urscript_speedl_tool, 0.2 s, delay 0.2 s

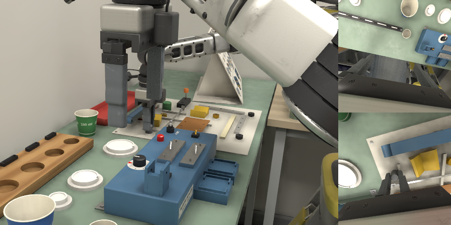R -44 412 1098, 0 100 0, 31 0 95, 20. L -34 149 477, 0 100 0, 31 0 95, 110. Base. Camera 1261, 1 32 95, 100 -4 0

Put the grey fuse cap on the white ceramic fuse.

speedl(in_tool([-0.005, -0.001, -0.099, 0.00, 0.00, 0.00]), a=5) # right
rq_move(254) # right
speedl(in_tool([0.000, 0.000, 0.000, 0.00, 0.00, 0.00]), a=5) # left
rq_move(0) # left
set_base([0.000, 0.000, 0.00])
